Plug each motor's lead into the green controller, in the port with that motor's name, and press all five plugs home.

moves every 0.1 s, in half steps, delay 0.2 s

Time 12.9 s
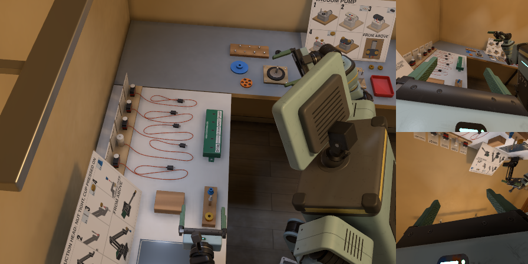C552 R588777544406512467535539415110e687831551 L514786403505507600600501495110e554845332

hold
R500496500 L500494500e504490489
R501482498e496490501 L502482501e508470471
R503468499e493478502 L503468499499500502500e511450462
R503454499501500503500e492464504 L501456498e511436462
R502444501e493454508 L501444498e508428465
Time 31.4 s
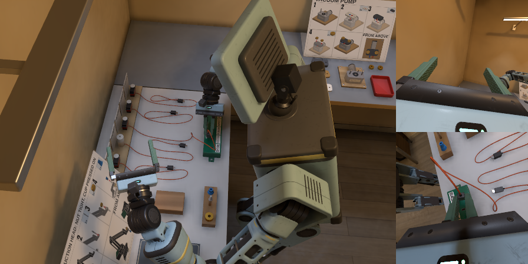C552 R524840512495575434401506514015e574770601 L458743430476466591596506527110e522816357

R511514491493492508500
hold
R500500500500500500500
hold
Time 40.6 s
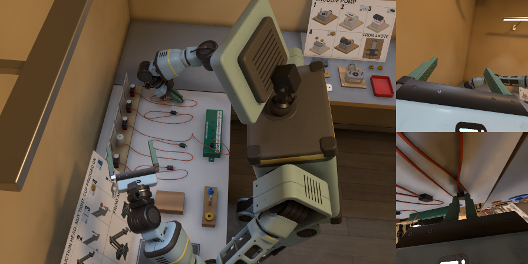C552 R493853578570571490516498599015e524784574 L458743431476466591596506527110e521816357

R496470480
hold
hold
hold
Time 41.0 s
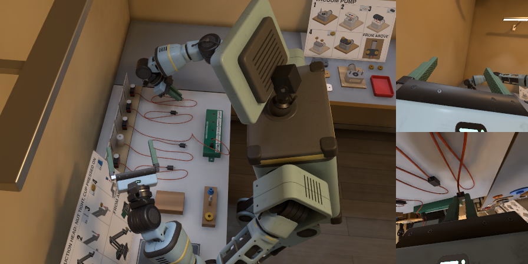C552 R493848574570571490517498599015e525780577 L458743430476465591596506527110e521816357

R505482493496494505500
R510466484492490510500
R514464479488484517500
R517472476482480521500
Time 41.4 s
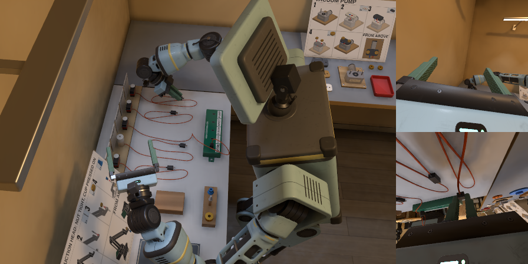C552 R493845572568573491513501599015e528777580 L458743430476465591596506527110e521816357

R520478473480480523500
R519482470480480523500
R521486469481478523500
R522488467481478523500
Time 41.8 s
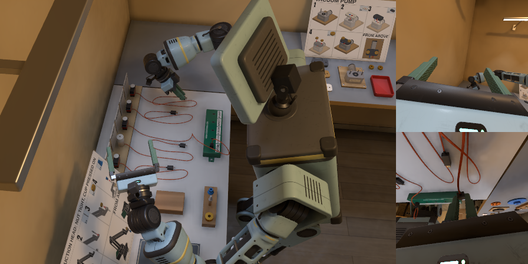C552 R498840566554583490493517598015e538773589 L458743431476466591596506527110e521816357

R522490467480478521500
R521492469480478521500
R521494469481478523500
R522496467481478523500
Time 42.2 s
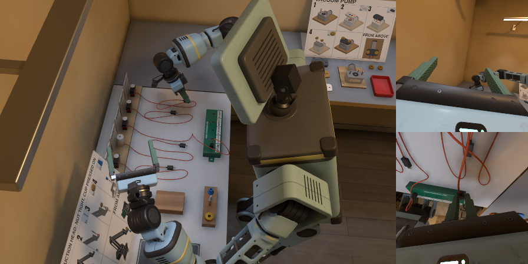C552 R502838559543589487475526593015e547771594 L458743430476465591596506527110e521816357

R522496467480480523500
R522498467480480523500
R522498467481478523500
R522498467481478523500
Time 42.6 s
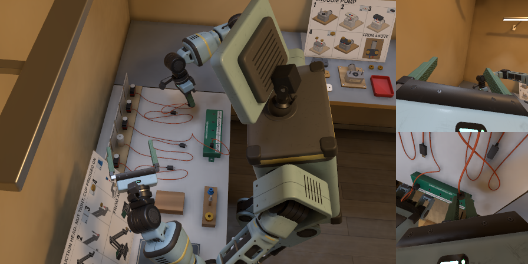C552 R507837551528594479452533582015e557769598 L458743431476465591596506527110e521816357

R521500469481478523500
R521500469481478523500
R521500469480478523500
R522502467480478523500
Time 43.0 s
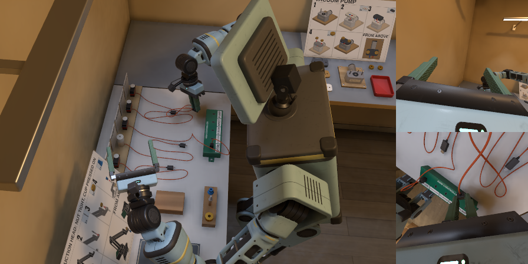C552 R511837545517594471436533569015e565768600 L458743430476466591596506527110e521816357

R522504467481478523500
R522504467481480523500
R521504469480480523500
R521504469480478523500
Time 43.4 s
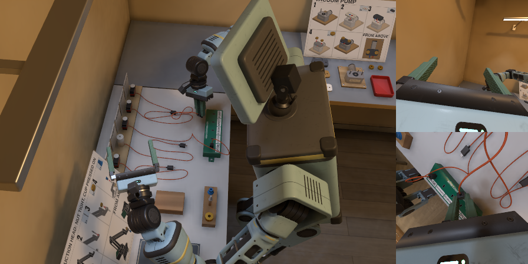C552 R516838538507591460420529553015e573766601 L458743430476466591596506527110e521816357

R522506467481478523500
R521508469481478523500
R521508469481478523500
R519508469481478525500
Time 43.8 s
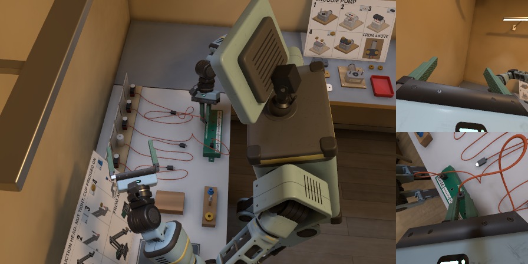C552 R521840530498584446407518532015e579765602 L458743430476466591596506527110e521816357

R521512469481478523500
R521514471482480521500
R519518475483482519500
R518522479486486516500
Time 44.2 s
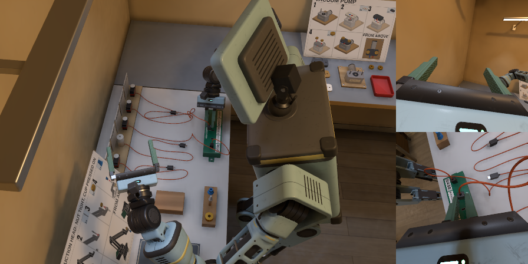C552 R526842523494576435401505514015e581765602 L458743430476466591596506527110e521816357

R511514487492492510500
hold
R500500500
hold
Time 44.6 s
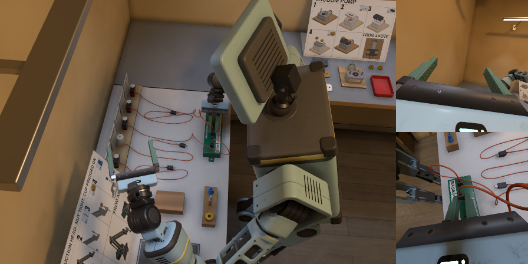C552 R527845521493572431400499509015e581766602 L458743430476466591596506527110e521816357

hold
R501510498
R501522496
R499524497
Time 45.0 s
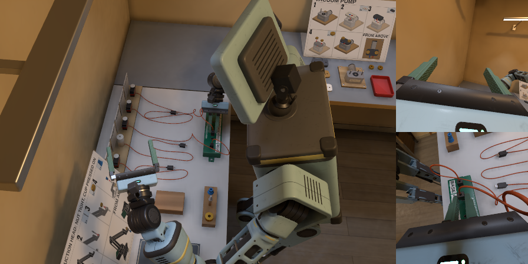C552 R527846521493572431400499509015e581767602 L458743430476466591596506527110e521816357

R500518500501500498500
R500514500
R500514500
R501516498
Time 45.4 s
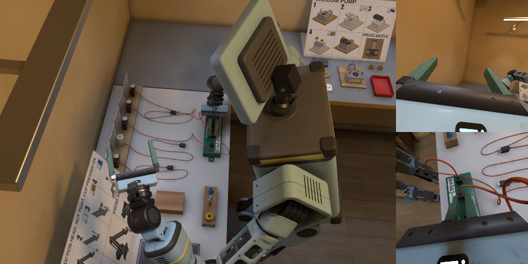C552 R527850520494572431400500509015e579769602 L458743431476466591596506527110e521816357

R501520498
R501518498
hold
hold
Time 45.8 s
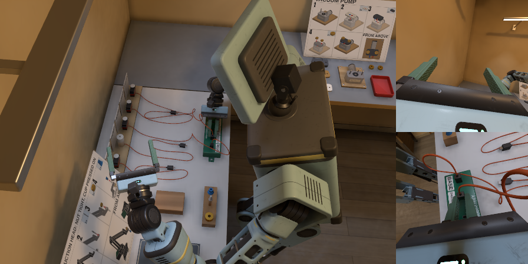C552 R527852520494571430400500509015e578769602 L458743431476466591596506527110e521816357

R500506500
R500500500
hold
hold
R500500500500500500513
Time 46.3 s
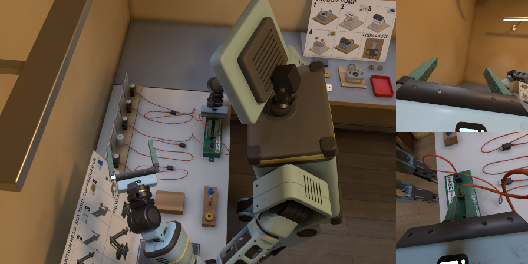C552 R527852520494572431400500509015e578769602 L458743430476466591596506527110e521816357

hold
hold
hold
R499496504500500500518
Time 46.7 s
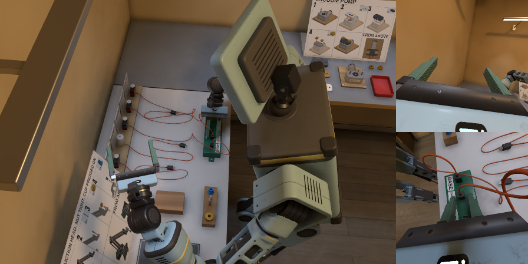C552 R527852520494572431400500509028e578769602 L458743430476466591596506527110e521816357

R500480519503502499500
R500464532505506493500
R496454530511512487500
R492452523517516481500
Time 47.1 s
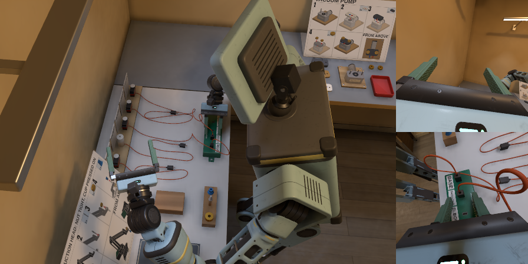C552 R527846525494574433401503512046e581766602 L458743431476466591596506527110e521816357

R487452514520520477500
R483452507520520477500
R480452497519520477500
R476454490519520477500
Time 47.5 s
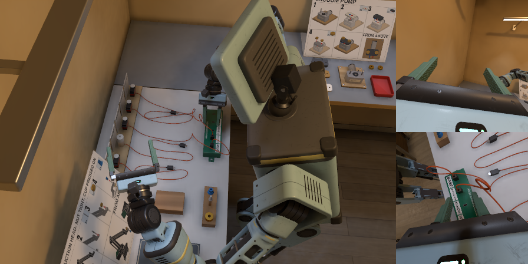C552 R525837528497583444405514526046e583763602 L458743430476465591596506527110e521816357

R472458484520522477500
R470462477520522477500e425512491
R469466472519520477500e412508485
R466470469519520477500
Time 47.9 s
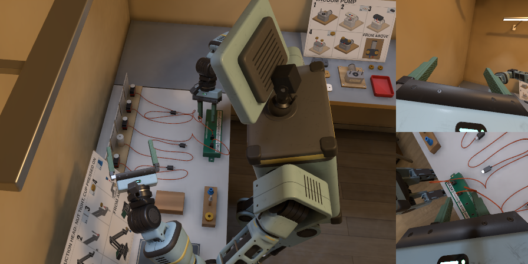C552 R518826524504591458415526547046e571766601 L458743431476465591596506527110e521816357

R466476465519520477500
R466480465520520479500
R464482462520522479500
R465486460520522477500
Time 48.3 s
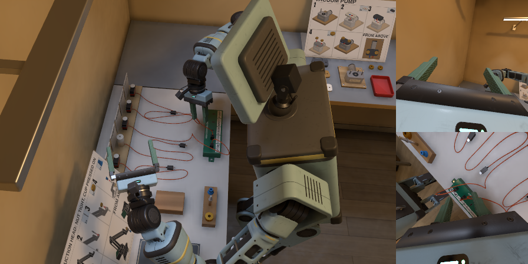C552 R511821518513594468427531561046e551767596 L458743431476466591596506527110e521816357

R463490460519520477500
R463494460519520477500
R466496459520520477500e422492439
R466500459520520479500
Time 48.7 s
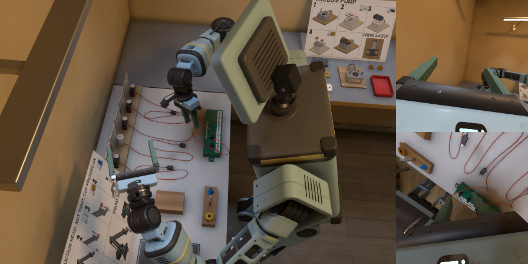C552 R503819509525594479444532576046e531768585 L458743431476466591596506527110e521816357

R464506458520520479500
R466510459520520477500
R465516460520520477500
R467522461518522479500
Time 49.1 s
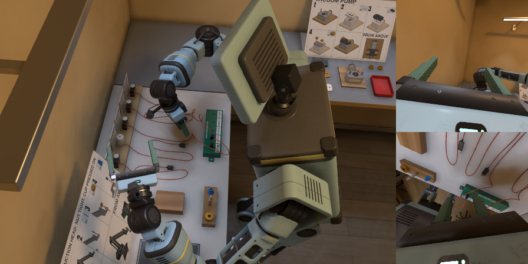C552 R494820499540591490464526590046e516767570 L458743431476466591596506527110e521816357

R472528465518522479500
R473534467520520479500
R478542471520520479500
R481546476520520479500
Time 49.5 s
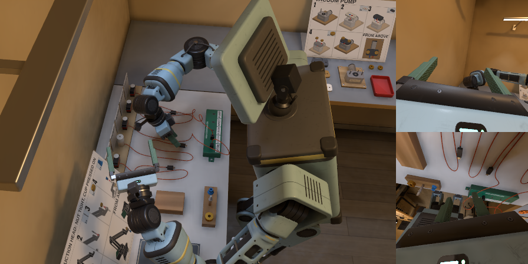C552 R488827492554584495483517597046e507771555 L458743431476466591596506527110e521816357

R485550482520520479500
R489552488518520479500
R494550492518520479500
R498544495517518482500
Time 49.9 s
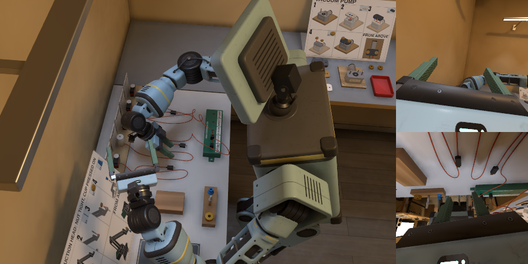C552 R485836488565576497498506600046e504778542 L458743430476466591596506527110e521816357

R499528497510510491500e496512473
hold
R500500500500500500500
hold
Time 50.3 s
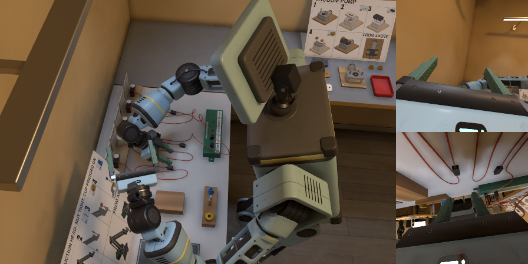C552 R484842488571570496507498600046e503781536 L458743430476466591596506527110e521816357

R500504500500500500478
R496526499
R494552498501502503500
R496558499
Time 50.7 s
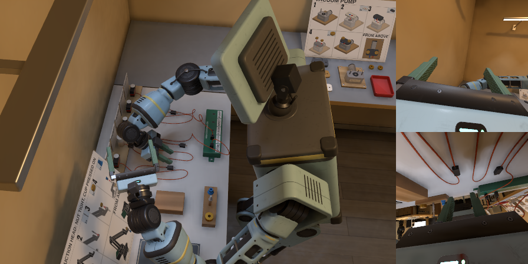C552 R484846488571570496507498600024e503783535 L458743431476466591596506527110e521816357

R496550501
R498540499499500502500
R500530500
R500520500
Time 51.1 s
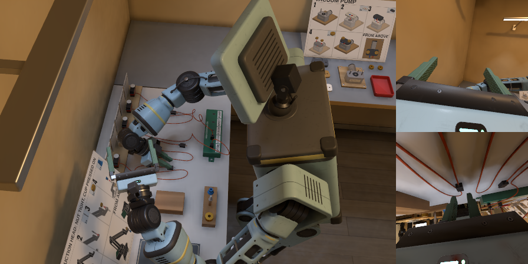C552 R483855488570571496508498600024e504789530 L458743430476466591596506527110e521816357

R500514500
R500508500
hold
hold
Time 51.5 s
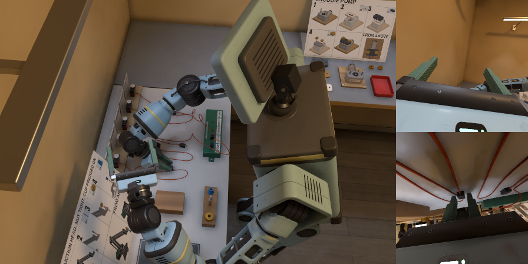C552 R483859488570571496508498600024e505790528 L458743430476466591596506527110e521816357

R500500500500500500476
hold
hold
hold
hold
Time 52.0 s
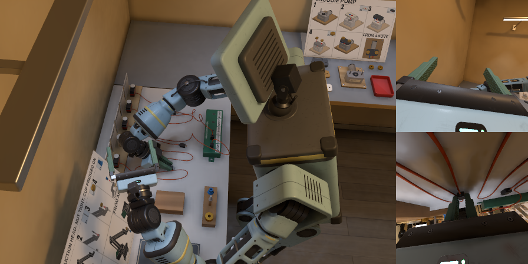C552 R483859488570571496508498600015e505790528 L458743430476466591596506527110e521816357

hold
R500482506
R502464513
R500454525e496468541
R502456530
R501470522
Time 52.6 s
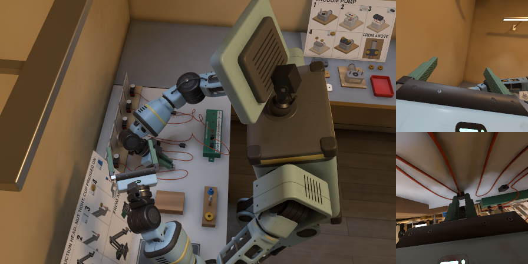C552 R484852491570572496508498600015e504787534 L458743430476466591596506527110e521816357

hold
hold
hold
R501478503496496505500
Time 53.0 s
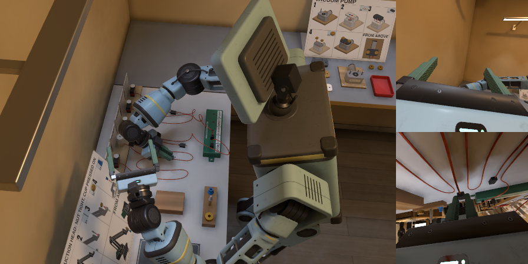C552 R484849493570571496508498600015e504784538 L458744430476466591596506527110e522816357

R504456506492490510500
R507448509486484516500
R511454512483480519500
R513456517480480521500
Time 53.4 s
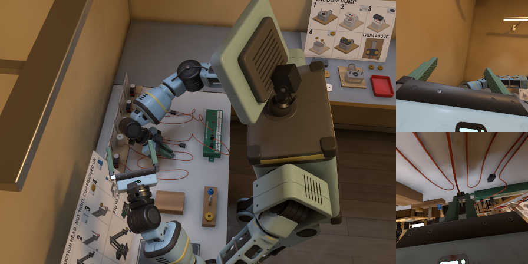C552 R484843494566575497503502600015e505780545 L458743430476466591596506527110e521816357

R518458521480480523500e522466565
R521462526480480523500e526468566
R522464527480478521500
R526470530480478521500
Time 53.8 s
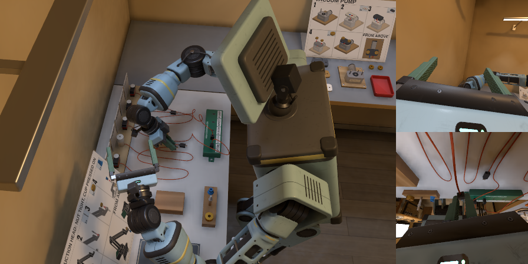C552 R488833498553585494485516598015e510772559 L458743430476466591596506527110e522816357

R527472533482480521500
R529478533480480521500
R531480534480478521500
R532484536480478523500
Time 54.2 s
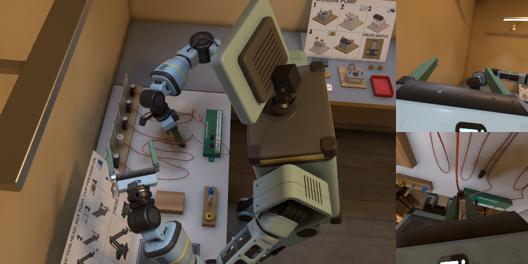C552 R494826505538592488464526589015e519769573 L458743430476466591596506527110e521816357

R532488536480480523500
R532490536482480521500
R532494536482480521500
R534498537480480521500
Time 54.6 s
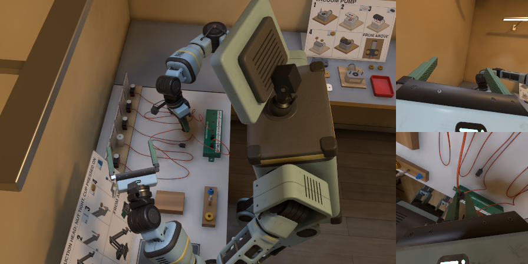C552 R501824512526595481448531579015e533768586 L458743430476466591596506527110e521816357

R534500537480478521500
R534502535480478521500
R534504535480480521500
R534508535481480523500
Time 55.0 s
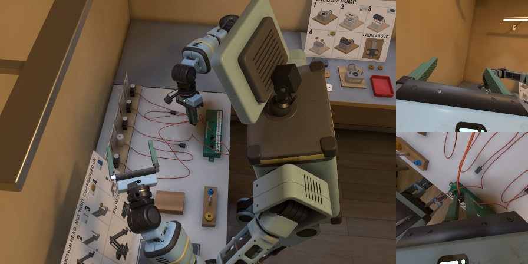C552 R508823520515594471430531565015e551768596 L458743431476466591596506527110e521816357

R533512533480480523500
R534516531480478521500
R534520529480478521500
R533524526480480523500
